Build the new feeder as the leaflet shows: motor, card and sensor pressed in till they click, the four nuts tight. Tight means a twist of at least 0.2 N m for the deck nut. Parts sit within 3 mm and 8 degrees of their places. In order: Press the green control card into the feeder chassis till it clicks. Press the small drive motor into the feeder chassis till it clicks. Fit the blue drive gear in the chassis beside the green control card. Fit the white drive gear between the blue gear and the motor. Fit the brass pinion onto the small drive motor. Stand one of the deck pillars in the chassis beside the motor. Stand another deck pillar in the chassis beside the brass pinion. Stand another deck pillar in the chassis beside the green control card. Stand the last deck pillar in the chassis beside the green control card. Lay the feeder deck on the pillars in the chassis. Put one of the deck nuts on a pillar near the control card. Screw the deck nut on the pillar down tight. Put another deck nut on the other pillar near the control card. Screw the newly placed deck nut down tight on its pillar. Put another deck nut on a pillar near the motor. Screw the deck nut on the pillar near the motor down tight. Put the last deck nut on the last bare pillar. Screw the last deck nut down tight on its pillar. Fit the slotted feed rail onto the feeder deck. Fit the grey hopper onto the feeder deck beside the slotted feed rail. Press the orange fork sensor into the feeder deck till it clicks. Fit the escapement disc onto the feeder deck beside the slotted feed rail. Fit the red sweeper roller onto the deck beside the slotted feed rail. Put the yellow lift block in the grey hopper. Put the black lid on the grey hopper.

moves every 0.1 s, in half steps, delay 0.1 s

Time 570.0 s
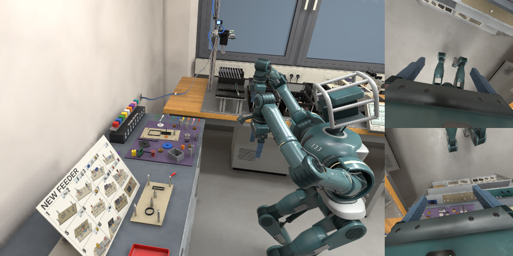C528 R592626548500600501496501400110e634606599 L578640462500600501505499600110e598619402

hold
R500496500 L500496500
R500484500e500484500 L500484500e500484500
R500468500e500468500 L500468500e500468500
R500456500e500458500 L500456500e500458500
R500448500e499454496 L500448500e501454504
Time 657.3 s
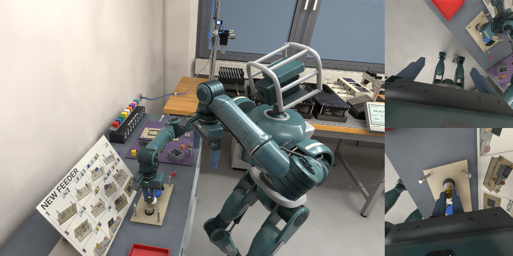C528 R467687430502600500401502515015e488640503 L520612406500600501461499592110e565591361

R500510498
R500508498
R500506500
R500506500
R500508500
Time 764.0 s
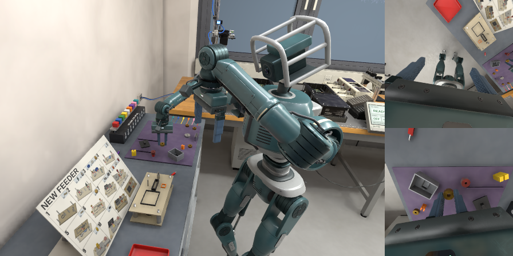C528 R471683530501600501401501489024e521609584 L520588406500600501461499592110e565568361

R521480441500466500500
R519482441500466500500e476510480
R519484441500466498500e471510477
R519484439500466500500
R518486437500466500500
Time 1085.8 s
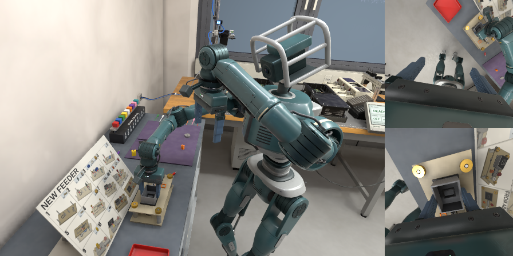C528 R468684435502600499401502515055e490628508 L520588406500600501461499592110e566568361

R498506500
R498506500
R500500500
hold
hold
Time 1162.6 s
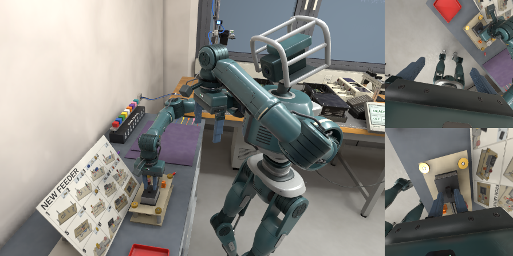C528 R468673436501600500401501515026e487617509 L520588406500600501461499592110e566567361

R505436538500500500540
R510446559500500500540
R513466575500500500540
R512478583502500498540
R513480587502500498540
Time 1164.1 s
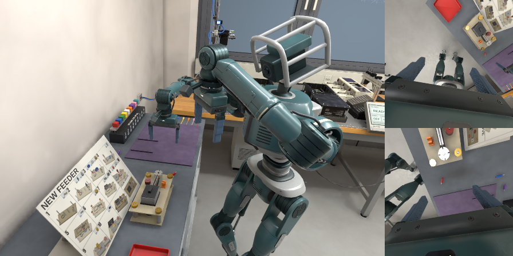C528 R477651490501600499401501515110e498607562 L520588406500600501461499592110e566568361

R504496520
R502498512
R499498506
hold
R500500500
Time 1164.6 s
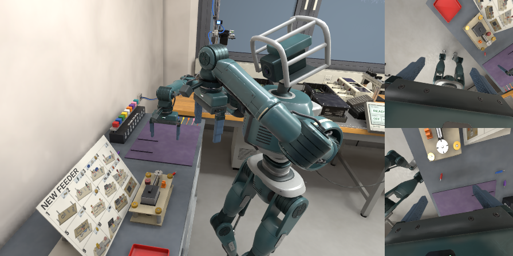C528 R478650495501600500401501515110e501607566 L520588406500600501461499592110e566568361

hold
hold
hold
hold
hold
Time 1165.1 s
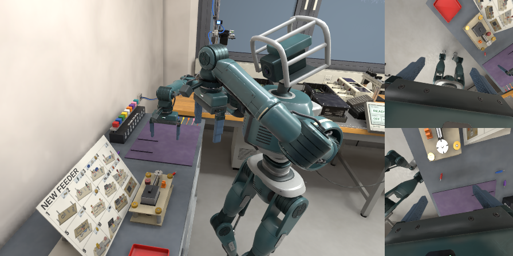C528 R478650495501600500401501515110e501607566 L520588406500600501461499592110e566567361

hold
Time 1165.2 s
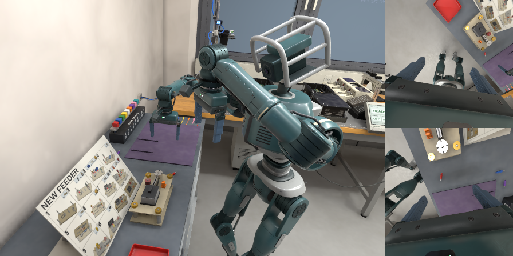C528 R478650495501600500401501515110e501607566 L520588406500600501461499592110e566567361

hold
hold
hold
hold
hold
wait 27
done
